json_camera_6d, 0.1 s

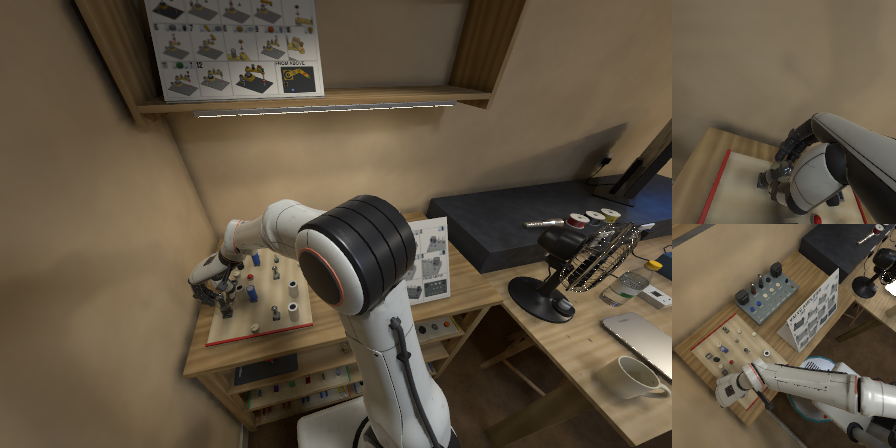R -368 241 715, 0 79 61, -99 -7 9, 33, tips 22 39 176, 33 93 178, 9 94 178, -14 59 82, -31 59 74. Base. Camera 1545, 0 -79 -61
{"arm": {"position": [-0.368, 0.241, 0.715], "rotation": [-0.115, 0.604, -0.789, -0.993, -0.072, 0.090], "gripper": 0.033, "thumb": [0.022, 0.039, 0.176], "index": [0.033, 0.093, 0.178], "middle": [0.009, 0.094, 0.178], "ring": [-0.014, 0.059, 0.082], "little": [-0.031, 0.059, 0.074]}, "base": [0.000, 0.000, 0.000]}

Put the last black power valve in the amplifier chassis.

{"arm": {"position": [-0.367, 0.225, 0.703], "rotation": [-0.115, 0.604, -0.789, -0.993, -0.071, 0.091], "gripper": 0.018, "thumb": [0.023, 0.066, 0.168], "index": [0.032, 0.080, 0.174], "middle": [0.009, 0.080, 0.173], "ring": [-0.014, 0.060, 0.080], "little": [-0.031, 0.059, 0.073]}, "base": [0.000, 0.000, 0.000]}
